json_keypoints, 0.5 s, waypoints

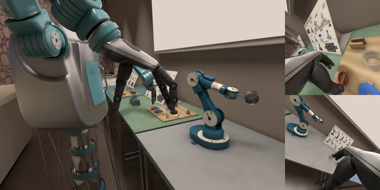R 346 -434 1163, 0 0 -100, 100 0 0, 96, tips 15 -12 123, 21 106 124, 4 106 125. L 399 444 923, 0 0 -100, -17 -98 0, 64, tips 15 -7 125, 21 -86 125, 4 -86 126. Base. Camera 359 -775 1264, -3 97 -23, 100 2 -7
{"right": {"points": [346.4, -434.0, 1283.4, 288.4, -434.0, 1163.4, 404.4, -434.0, 1163.4], "thumb": [15.0, -11.9, 123.1], "index": [21.2, 105.6, 124.3], "middle": [4.0, 106.2, 125.3]}, "left": {"points": [398.3, 443.8, 1042.9, 391.3, 402.8, 922.7, 406.0, 485.7, 923.1], "thumb": [15.4, -6.9, 124.7], "index": [21.1, -86.2, 125.5], "middle": [4.0, -85.9, 125.7]}, "base": [0.0, 0.0, 0.000]}

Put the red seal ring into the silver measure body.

{"right": {"points": [346.5, -433.9, 1283.4, 288.5, -434.0, 1163.4, 404.5, -433.9, 1163.4]}, "left": {"points": [397.2, 444.8, 1003.8, 390.6, 407.3, 883.7, 404.3, 482.8, 883.9], "thumb": [15.4, -13.0, 124.7], "index": [21.1, -81.7, 125.5], "middle": [4.0, -82.3, 125.7]}, "base": [-0.2, 0.5, 0.000]}
